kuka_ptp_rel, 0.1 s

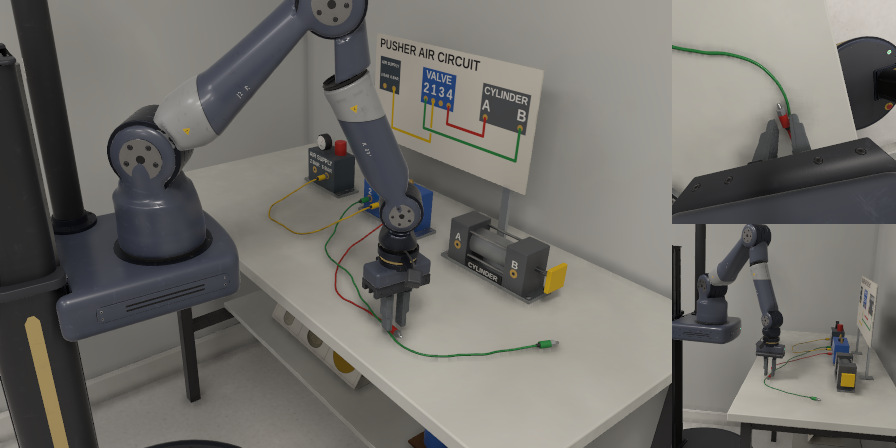R joints 35 56 99 0 25 58, 389 -227 806, 0 0 -100, -100 5 0, 19. Torso joints 565. Base. Camera -207 -975 1460, 48 76 -44, 85 -53 1

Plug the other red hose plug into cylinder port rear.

PTP_REL {A1 0.06, A2 0.31, A3 -0.17, A4 0.00, A5 -0.15, A6 -0.07}
